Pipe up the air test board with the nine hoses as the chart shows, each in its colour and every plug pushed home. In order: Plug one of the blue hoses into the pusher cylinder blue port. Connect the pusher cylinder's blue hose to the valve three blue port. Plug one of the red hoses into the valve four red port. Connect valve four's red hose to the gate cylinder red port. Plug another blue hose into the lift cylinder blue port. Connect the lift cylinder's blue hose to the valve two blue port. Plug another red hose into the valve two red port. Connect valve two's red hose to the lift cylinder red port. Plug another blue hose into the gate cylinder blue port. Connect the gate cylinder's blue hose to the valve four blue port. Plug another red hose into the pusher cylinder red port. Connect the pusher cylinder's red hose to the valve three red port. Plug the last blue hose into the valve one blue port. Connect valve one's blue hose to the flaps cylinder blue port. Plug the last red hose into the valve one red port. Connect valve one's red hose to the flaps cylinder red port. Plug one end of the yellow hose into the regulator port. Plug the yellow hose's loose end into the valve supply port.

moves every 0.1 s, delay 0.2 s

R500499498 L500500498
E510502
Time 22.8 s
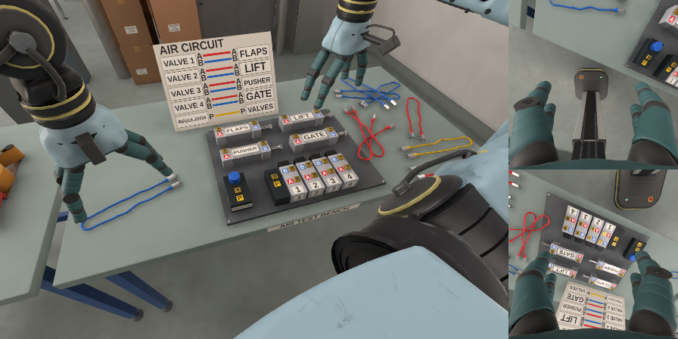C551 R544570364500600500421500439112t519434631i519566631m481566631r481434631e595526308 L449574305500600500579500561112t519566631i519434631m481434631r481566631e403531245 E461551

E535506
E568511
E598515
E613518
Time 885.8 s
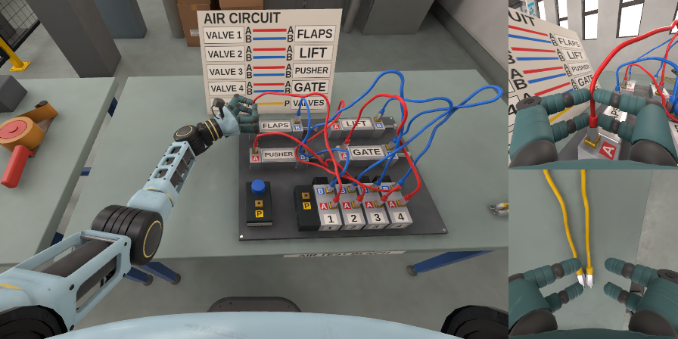C558 R671638308509600500504499400026t519479610i519521609m481521609r481479609e619579248 L505620382586491550550498413001t519507609i519490609m481490609r481511609e446601284 E500557

L499503499t500501498i500504495m500503496r500496496
L499502499t500510500i500493499m500493500r500506500
Lt500513501i500489500m500489501r500510501
Lt500513501i500489501m500489501r500510501
Lt500506500m500493500r500507500
L495497495i500498500m500498500r500502500
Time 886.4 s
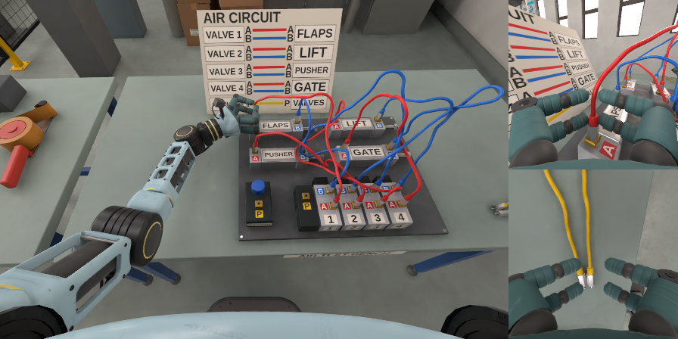C558 R671638308509600500504499400026t519479610i519521609m481521609r481479609e619579247 L505621382586492550550498413014t519516609i519485609m481484609r481516609e445601282 E500557

L491496493t500499500
L484497490
L477498486
L469496481e477515479
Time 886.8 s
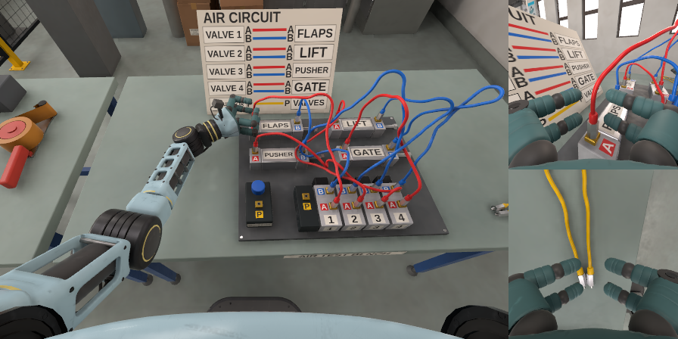C558 R671638308509600500504499400026t519479610i519521609m481521609r481479609e619579247 L504620381586492550550498413027t519522609i519479609m481478609r481522609e445603281 E500557

L462493477
L455486473
L450479471
L446474472
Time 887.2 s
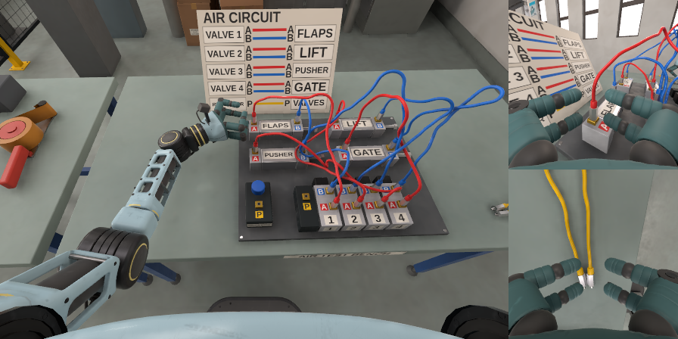C558 R671638308508600500504499400026t519479610i519521609m481521609r481479609e619579247 L494619376586492550550498414026t519521609i519479609m481479609r481521609e437608273 E500557

L444472475
L443472477501501500500
L442472478
L442472478500501501500
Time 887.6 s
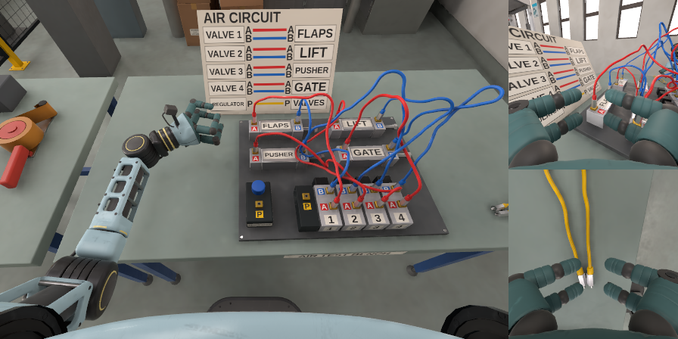C558 R671638308508600500504499400026t519479610i519521609m481521609r481479609e620579247 L477612367586492550550498414026t519521609i519479609m481479609r481521609e425611263 E500557

L442472477
L442473476500501501500e466488482
L442474475e467487482
L442475473500501501500e470486482
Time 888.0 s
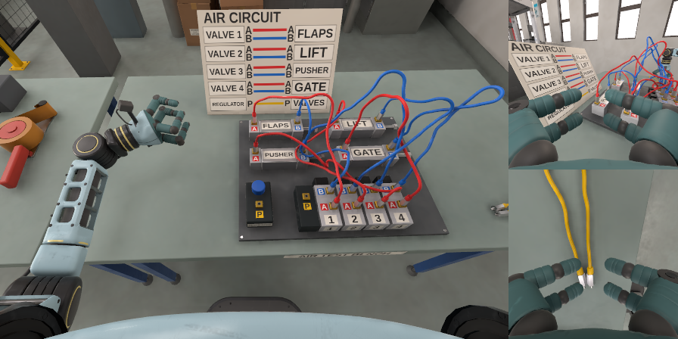C558 R671638308508600500504499400026t519479610i519521609m481521609r481479609e620579247 L457602360586494550550498413026t519521609i519479609m481479609r481521609e413610256 E500557

L443475472500501501500e473486482
L443476471500501501500
L443477470500501501500
L443477470500501501500
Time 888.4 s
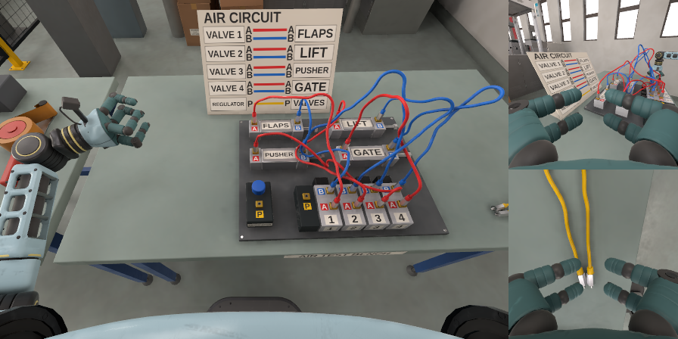C558 R671638308509600500504499400026t519479610i519521609m481521609r481479609e620579247 L438594351587496550550499413026t519521609i519479609m481479609r481521609e402605249 E500557

L444477469500501501500
L446478470500501501500
L448480471500501501500
L454482473500501501500
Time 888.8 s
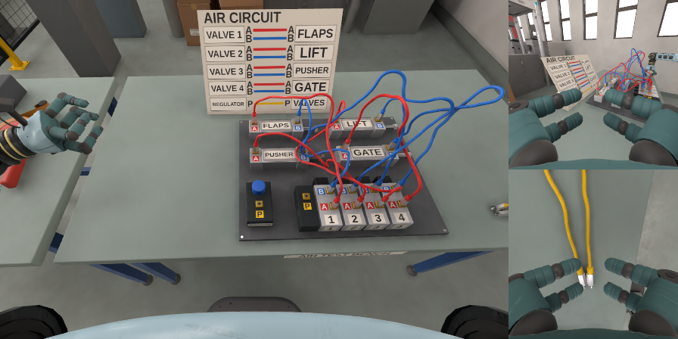C558 R671638308509600500504499400026t519479610i519521609m481521609r481479609e620579247 L418586341587498549549499413026t519521609i519479609m481479609r481521609e395600243 E500557

L459484476
L467487481500500501500
L475490485
L485494491
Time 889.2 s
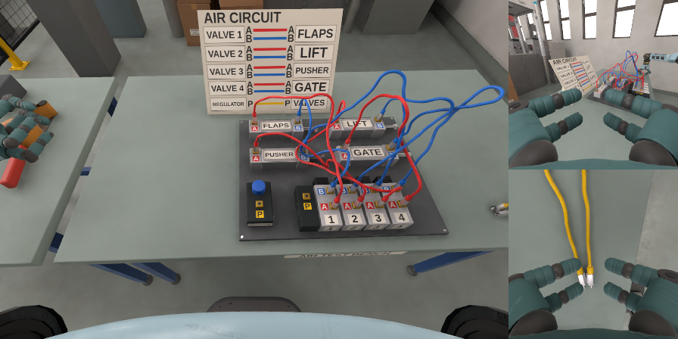C558 R671638308509600500504499400026t519479610i519521609m481521609r481479609e620579247 L402580332587499549549499413026t519521609i519479609m481479609r481521609e390595239 E500557

L492497495
hold
hold
hold
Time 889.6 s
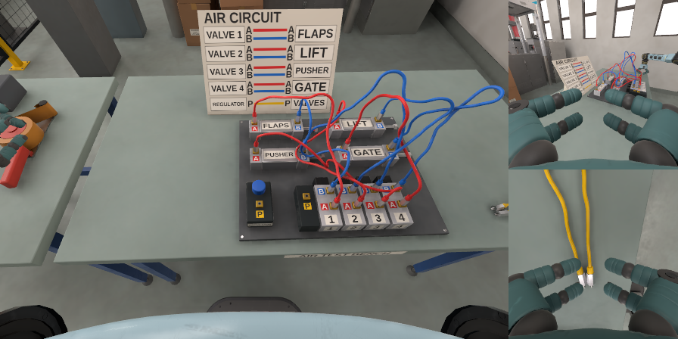C558 R671638308509600500504499400026t519479610i519521609m481521609r481479609e620579247 L396578329587500549549500413026t519521609i519479609m481479609r481521609e388593239 E500557

Rr500503502
hold
Rr500503502
Rr500504502
Rr500504502
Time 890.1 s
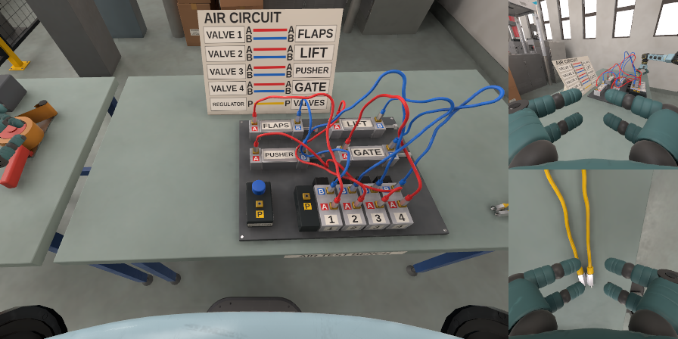C558 R671638308509600500504499400026t519479610i519521609m481521609r481481611e620579247 L395578329587500549549500413026t519521609i519479609m481479609r481521609e388593239 E500557

Rr500504502
Rr500504502
Rr500504502
Rr500504502
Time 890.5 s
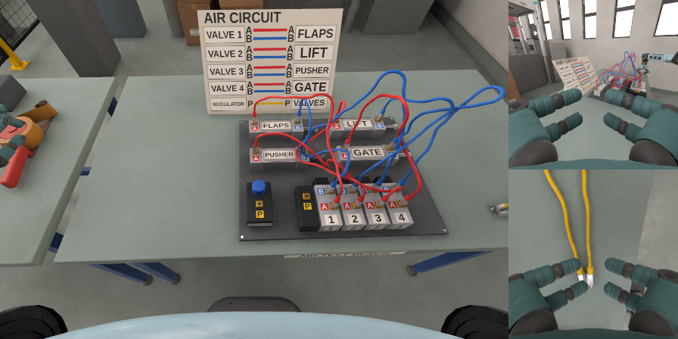C558 R671638308509600500504499400026t519479610i519521609m481521609r481485613e620579247 L395578329587500549549500413026t519521609i519479609m481479609r481521609e388593239 E500557

Rr500504502
Rr500504502
Rr500504501
Rr500503502
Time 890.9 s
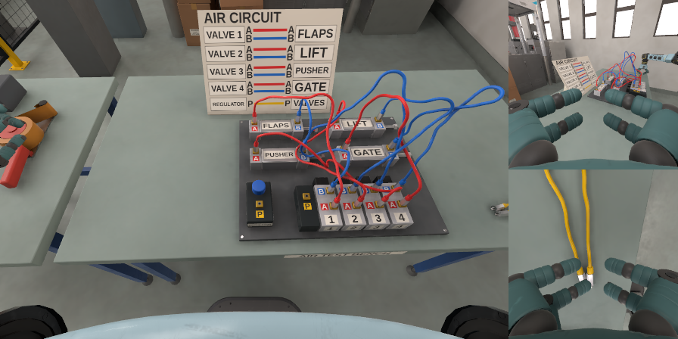C558 R671638308509600500504499400026t519479610i519521609m481521609r481490615e620579247 L395578329587500549549500413026t519521609i519479609m481479609r481521609e388593239 E500557

Rr500501502
Rr500499503
Rr500498503
R501499499r500498503
Rr500498503
Rr500498503
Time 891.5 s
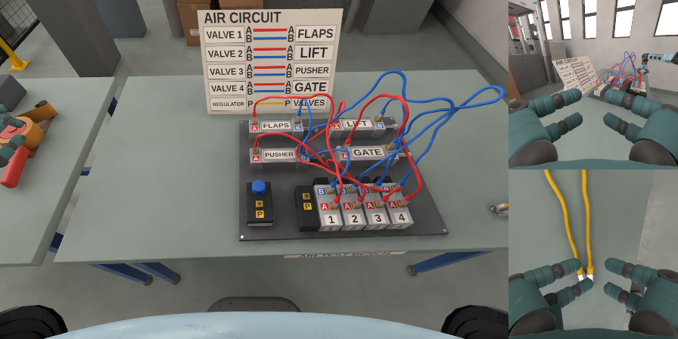C558 R671638308509600500504499400026t519479610i519521609m481521609r481492619e620579247 L395578329587500549549500413026t519521609i519479609m481479609r481521609e388593239 E500557

Rr500497503
Rr500497503
Rr500497503
Rr500497503
R503502498501499500500r500497503
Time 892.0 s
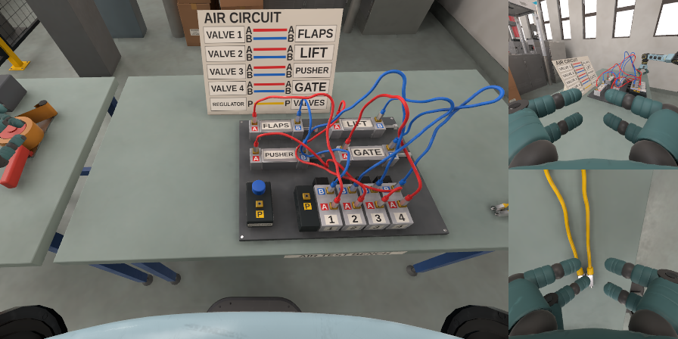C558 R671638308509600500504499400026t519479610i519521609m481521609r481487625e620579247 L395578329587500549549500413026t519521609i519479609m481479609r481521609e388593239 E500557

R509506497501496500500r500496502
R511509496501495500500r500496502
R508511497r500496502
R503510499r500497502
R500508501r500497502
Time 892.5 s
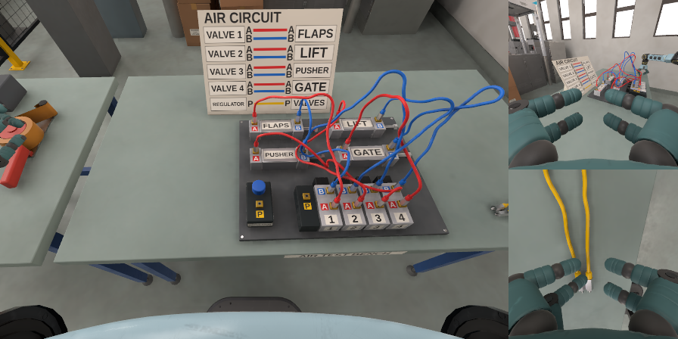C558 R674639307508600501508500400026t519479610i519521609m481521609r481483627e620578249 L395578329587500549549500413026t519521609i519479609m481479609r481521609e388593239 E500557

R499506503r500497502
R498504504
R498502507
R497501511r500498502
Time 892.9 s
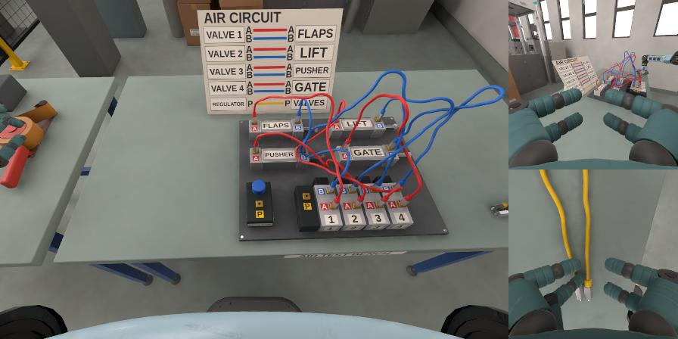C558 R674643308508600501509500400026t519479610i519521609m481521609r481479630e619579250 L395578329587500549549500413026t519521609i519479609m481479609r481521609e388593239 E500557

R496500514r500497502
R495500516r500496502
R495500516r500497501
R496500515r500497500 L500499499
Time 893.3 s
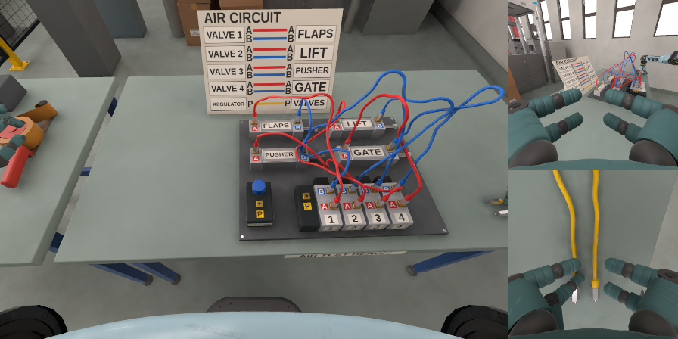C558 R674643311508600501509500400026t519479610i519521609m481521609r481479631e618579254 L396578329587500549549500413026t519521609i519479609m481479609r481521609e388593239 E500557

R497498510r500498500
R498493504r500499500
R501488495
R503484487
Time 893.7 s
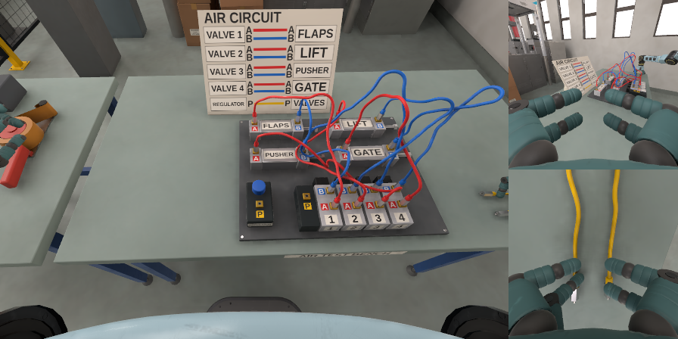C558 R672643316508600501509500400026t519479610i519521609m481521609r481478631e616579260 L396578329587500549549500413026t519521609i519479609m481479609r481521609e388593239 E500557

R501485481
R496490479
R493495482
R494498489
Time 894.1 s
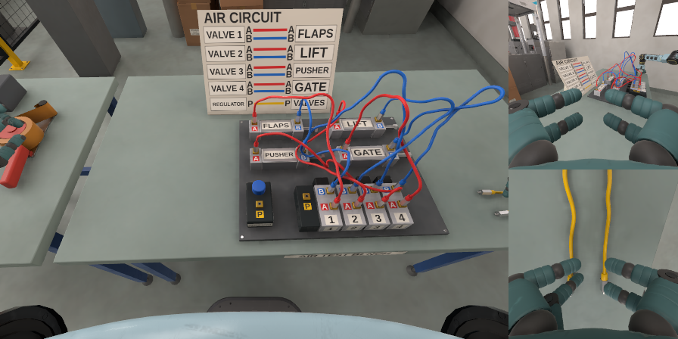C558 R673639314509600501509500400026t519479610i519521609m481521609r481477631e618578255 L395578328587500549549500413026t519521609i519479609m481479609r481521609e388593239 E500557

hold
hold
hold
hold
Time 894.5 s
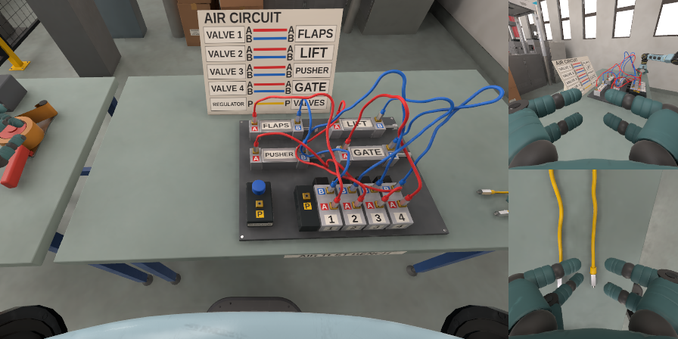C558 R671637309509600501509500400026t519479610i519521609m481521609r481477631e620579248 L396578329587500549549500413026t519521609i519479609m481479609r481521609e388593239 E500557

R500504498r500489496
R500508499500499500500r500494482
R500511499r500496482
R501511499r500501485
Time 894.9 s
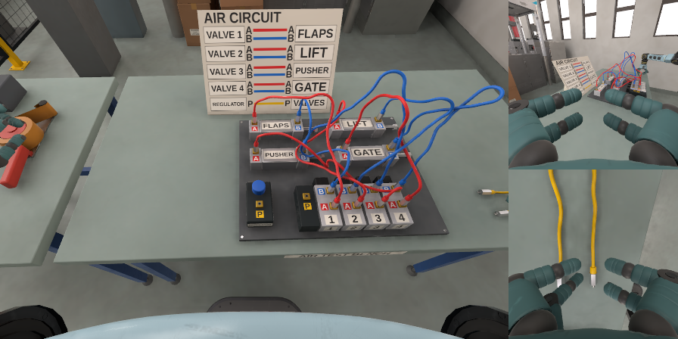C558 R671638309509600501509500400026t519479610i519521609m481521609r481475631e620579248 L395578329587500549549500413026t519521609i519479609m481479609r481521609e388593239 E500557

R501510499r500503491
R501510499r500507494
R500509499t500502498i500498498m500498499r500500501
R500508499t500504497i500494496m500494497r500503499
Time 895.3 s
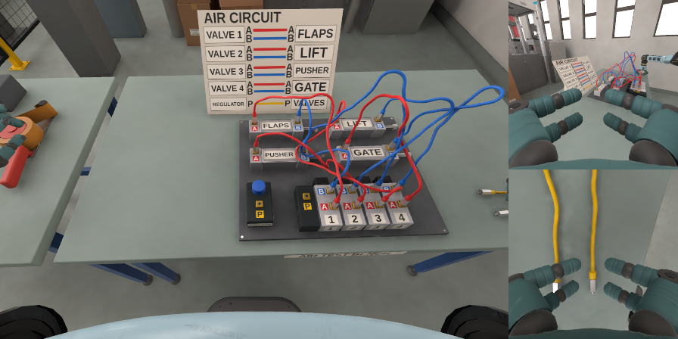C558 R671642309508600501510500400026t519479610i519521609m481521609r481473612e619580249 L395578329587500549549500413026t519521609i519479609m481479609r481521609e388593239 E500557

R500507500t500499500i500501500m500500501r500503499
R501507499t500498501i500502501m500502501
R501507499i500503502
R500506499
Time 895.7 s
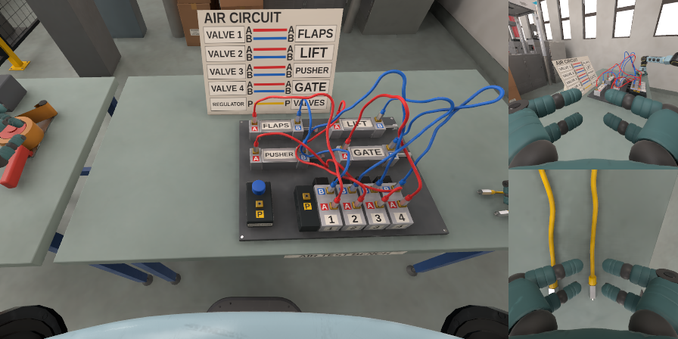C558 R671645309509600501510500400021t519481608i519518607m481518607r481477610e618581250 L395578329587500549549500413026t519521609i519479609m481479609r481521609e388593239 E500557

R500505499
R500505499
R500504499
R500504500
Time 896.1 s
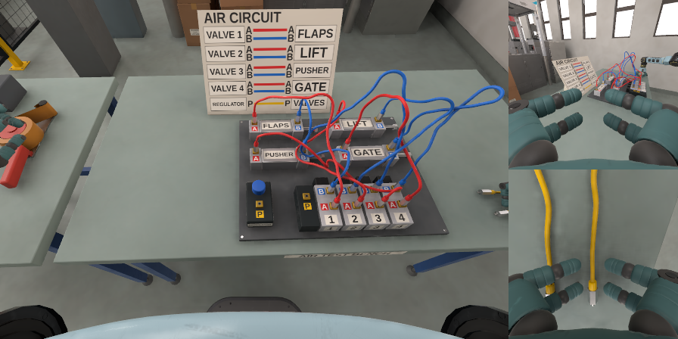C558 R672647309509600501510500400026t519479609i519521609m481521609r481479610e617582251 L395578329587500549549500413026t519521609i519479609m481479609r481521609e388593239 E500557

R500504500
R500504499
hold
hold
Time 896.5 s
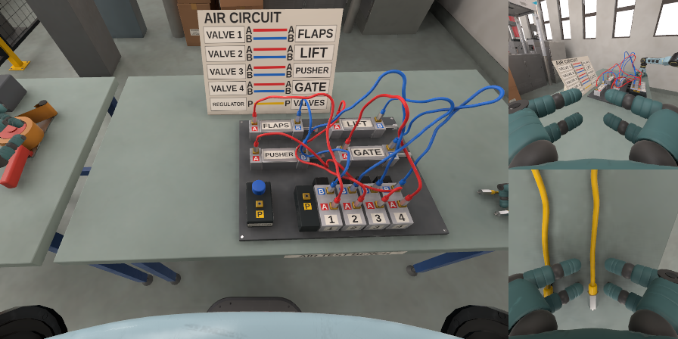C558 R672649309509600501510500400026t519479609i519521609m481521609r481479609e617582252 L395578329587500549549500413026t519521609i519479609m481479609r481521609e388593239 E500557

R500503499r500499501
Rm500500501
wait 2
R500505499t500501500i500498499m500499500r500501500
R500507499t500504498i500493496m500494497r500506497
Rt500508496i500488493m500489494r500511494
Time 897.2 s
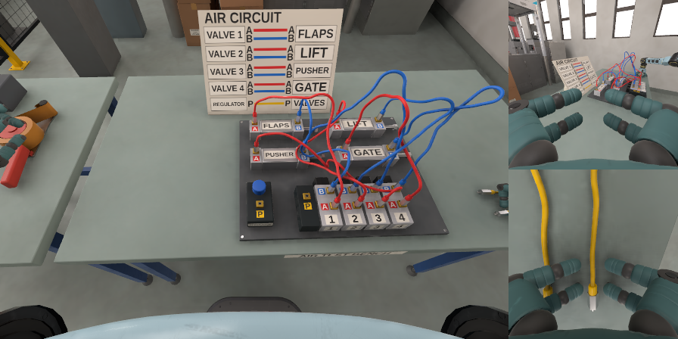C558 R672649309508600501510500400026t519479609i519521609m481521608r481479608e617582252 L396578329587500549549500413026t519521609i519479609m481479609r481521609e388593239 E500557

R500506499t500509495i500486492m500487493r500513493
Rt500507496i500490495m500490496r500510496
Rt500496503i500508506m500508507r500492507
Rt500493504m500510508r500490508
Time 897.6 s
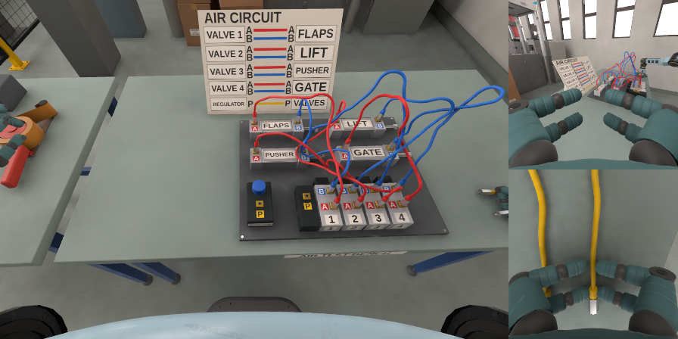C558 R672650309509600501510500400006t519486606i519508602m481511603r481489603e617583253 L396578329587500549549500413026t519521609i519479609m481479609r481521609e388593239 E500557

Rt500495503m500511508r500489508
Rt500504501i500497502m500504505r500496505
Rt500505500i500496501m500503503r500497503
Rt500505500i500495500
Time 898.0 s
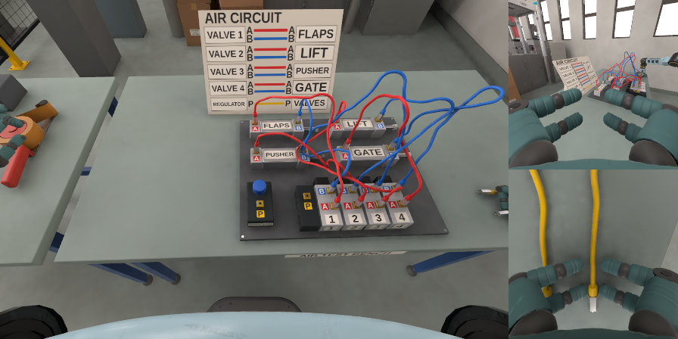C558 R672650310509600501510501400019t519482609i519517609m481515606r481485607e617582253 L396578329587500549549500413026t519521609i519479609m481479609r481521609e389593239 E500557

Rt500505500i500495500
Rt500505500i500495500
Rt500505500i500495500
Rt500505500i500495500
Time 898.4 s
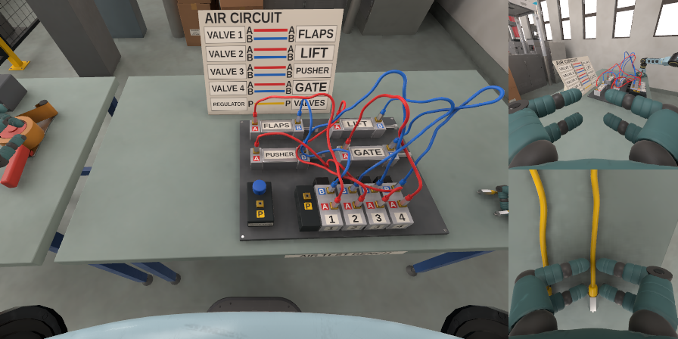C558 R672650310508600501510500400005t519489609i519510609m481515606r481485606e617582253 L396578329587500549549500413026t519521609i519479609m481479609r481521609e389593239 E500557

Rt500505500i500495500
Rt500501499i500499499m500502502r500498502
R501506499t500504496i500493495m500496499r500504499
Rt500508493i500488490m500491495r500509495
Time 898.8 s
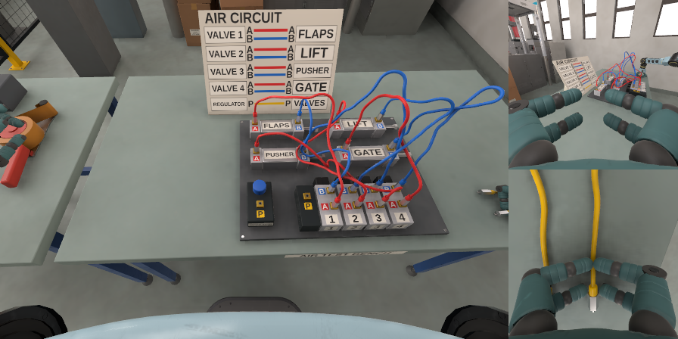C558 R672649310509600501510500400000t519492610i519508610m481515607r481485607e617582253 L396578329587500549549500413026t519521609i519479609m481479609r481521609e389593239 E500557

Rt500510492i500485488m500488493r500512493
Rm500491495r500509495
hold
hold
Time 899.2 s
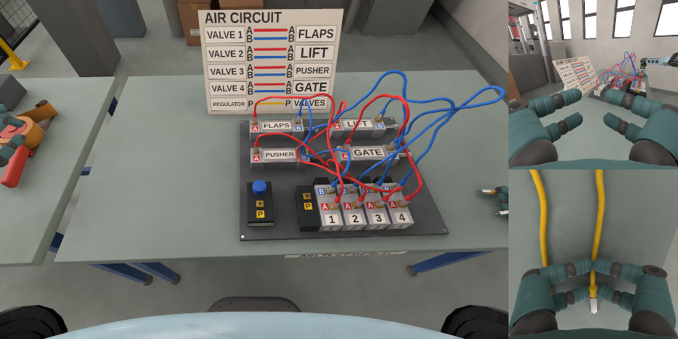C558 R672650310509600501510500400000t519493608i519507608m481511605r481489605e617583253 L396578329587500549549500413026t519521609i519479609m481479609r481521609e389593239 E500557

hold
R500501499
R500499499
R500496499
R500494499r500508495
R500490499m500492495
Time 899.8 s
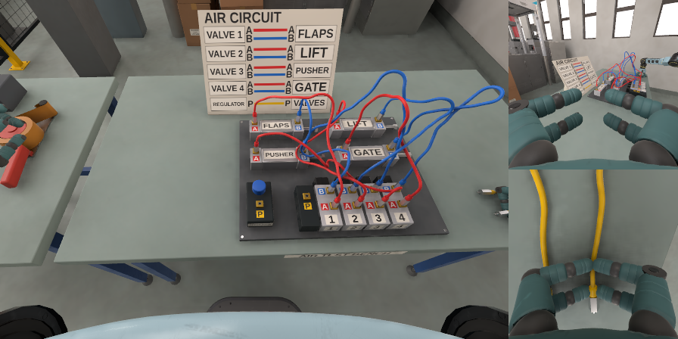C558 R672650310509600501510500400000t519493609i519507609m481511605r481489605e617583252 L396578329587500549549500413026t519521609i519479609m481479609r481521609e388593239 E500557

R499488498
R499487498
R499487499
R500490499e505494499
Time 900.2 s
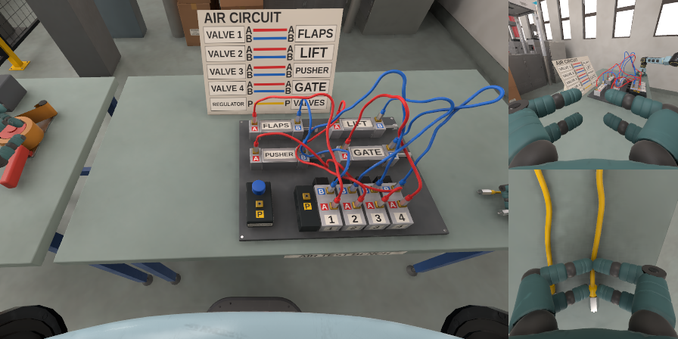C558 R672647309509600501510500400000t519493609i519507609m481510606r481489606e617582251 L395578329587500549549500413026t519521609i519479609m481479609r481521609e388593239 E500557

hold
hold
hold
hold
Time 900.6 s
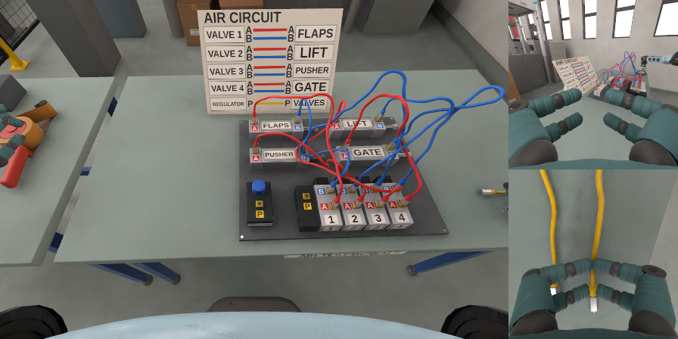C558 R672644309509600501510500400000t519493609i519507609m481510606r481489606e619580250 L395577329587500549549500413026t519521609i519479609m481479609r481521609e388593239 E500557

hold
R500496499e500496502 L500496499e498493499
R500489499e500490501 L500490499e498487499
R499481499e500482501 L500481499e498479500
R499474499e500476500 L500474498e499475501
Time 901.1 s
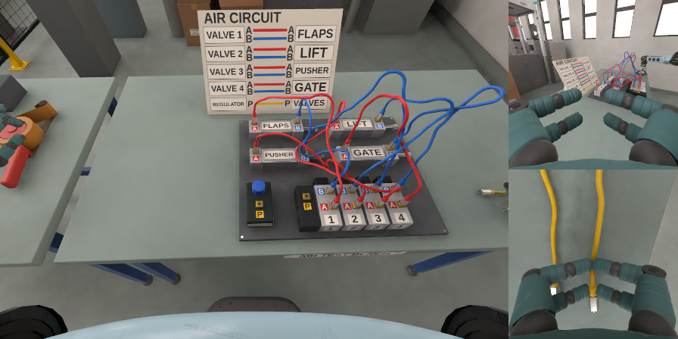C558 R672644309509600501510500400000t519493609i519507609m481510606r481489606e619580250 L396577329587500549549500413026t519521609i519479609m481479609r481521609e388593239 E500557

R499467499e501471500 L499467498e498471501
R500467499e501470500 L499467498e499471501
R500468499e501471500 L500469499e499471501
R500471499e500473501 L500472499e499472501
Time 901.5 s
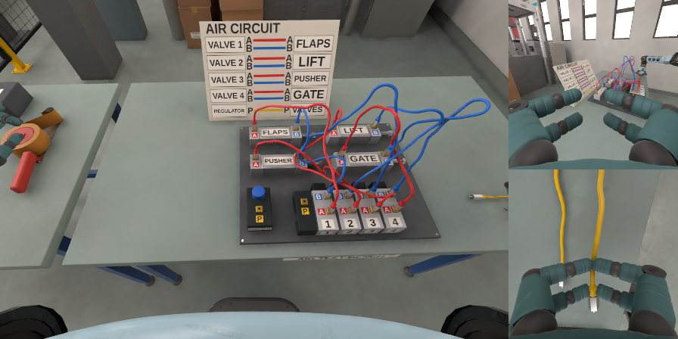C558 R672643309509600501510500400000t519493609i519507609m481510606r481489606e619581250 L395576328587500549549500413026t519521609i519479609m481479609r481521609e387594238 E500557

R499473499e500474501 L500474499e499473501
R499473499e500474501 L500474499e500473501
R499472499e500473501 L500472499e500473501
R500472499e500472501 L499472499e500472501
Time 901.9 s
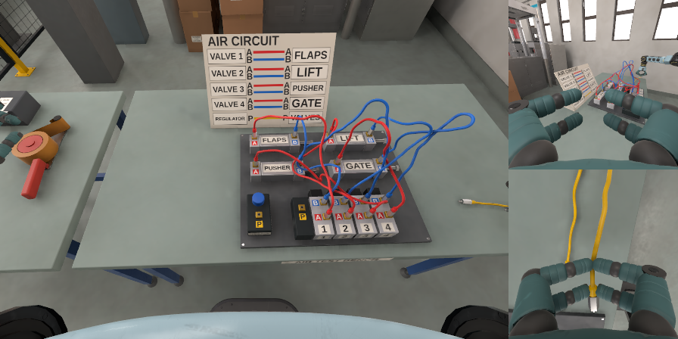C558 R672642309509600501510500400000t519493609i519507609m481510606r481489606e619581250 L396576329587500549549500413026t519521609i519479609m481479609r481521609e387593238 E500557

R500473499e500472501 L499473498e500472501
R500476499e499473502 L499477498e500473500
R499482499r500509494e499478503 L500483499e501478500
L500491499
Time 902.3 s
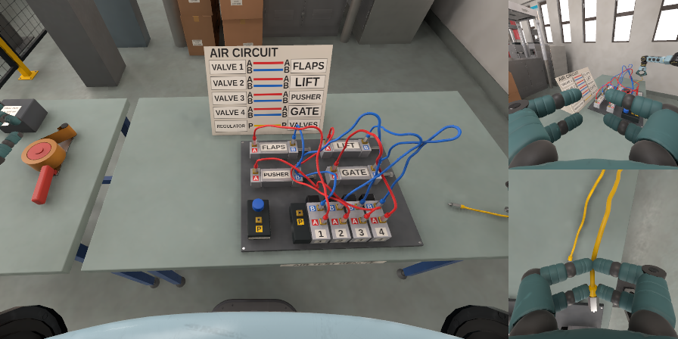C558 R672642309509600501510500400000t519493609i519507609m481510606r481489606e619581250 L395576329587500549549500413026t519521609i519479609m481479609r481521609e387593238 E500557

hold
hold
R500498499
hold
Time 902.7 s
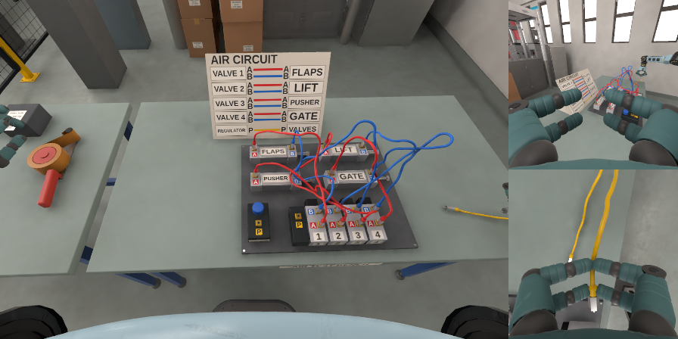C558 R672644309509600501510500400000t519493609i519507609m481510606r481489606e619580250 L396578329587500549549500413026t519521609i519479609m481479609r481521609e388593238 E500557

hold
hold
hold
R499493500500499497500
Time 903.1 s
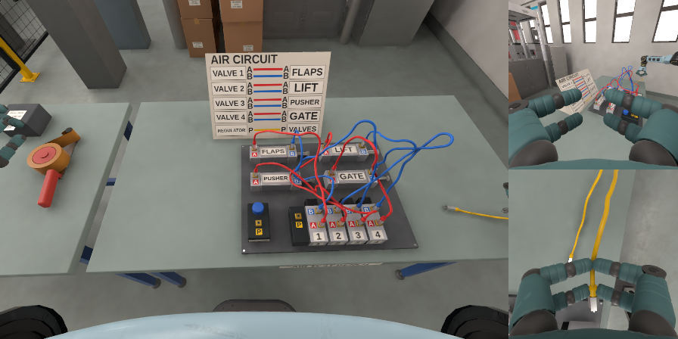C558 R672644309509600501510500400000t519493609i519507609m481510606r481489606e619580250 L396578329587500549549500413026t519521609i519479609m481479609r481521609e387593238 E500557

R498487501501497494500
R496478502501493489500
R494471504502490485500
R492461506504487481500
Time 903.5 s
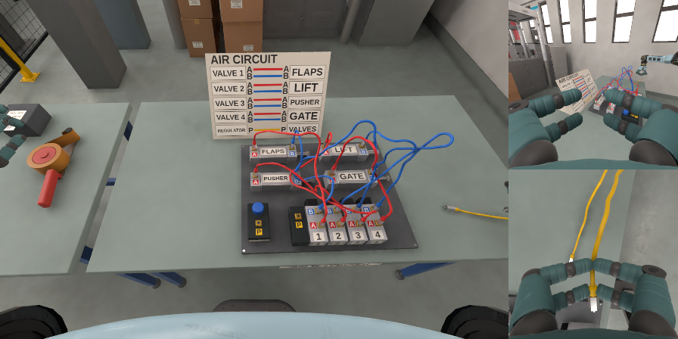C558 R671641310513599502512500401000t519493609i519507609m481510606r481489606e619580248 L395578329587500549549500413026t519521609i519479609m481479609r481521609e387593238 E500557

R490455507506485478500
R489452508507484477500
R488451508508483477500
R488452507510482477500
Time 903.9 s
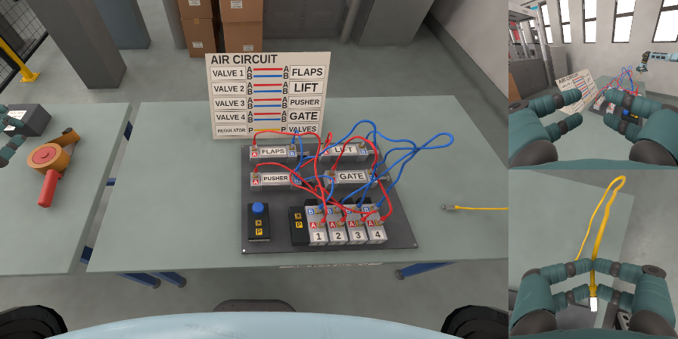C558 R670628312535593510527500404000t519493609i519507609m481510606r481489606e621577237 L396578329587500549549500413026t519521609i519479609m481479609r481521609e387593238 E500557

R489452506511482477500t500510492
R490453505512481478500e491509471
R490454505513481479500i500485488
R489455505514480481500
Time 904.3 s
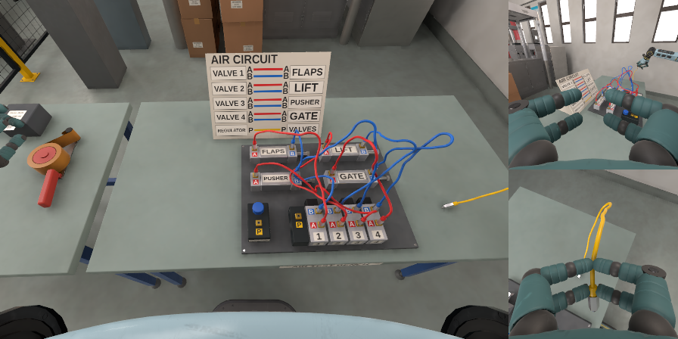C558 R666611316555578530547500412000t519493609i519507609m481510606r481489606e620579227 L396578329587500549549500413026t519521609i519479609m481479609r481521609e388593238 E500557

R488455504515480481500
R488453504516480482500e483512473
R487450503517480483500e484509474
R487446502519479484500e484507475
